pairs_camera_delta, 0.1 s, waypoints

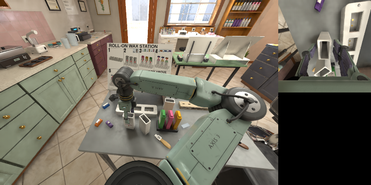R -57 131 513, 0 76 65, 20 -63 75, 52. Base. Camera 537, 0 -76 -65

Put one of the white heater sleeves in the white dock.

position x=+0 y=-1 z=+0 rotation rx=+0.0 ry=+0.5 rz=+0.5 grip=-40 | base forward=+0 left=+0 turn_left=+0.0
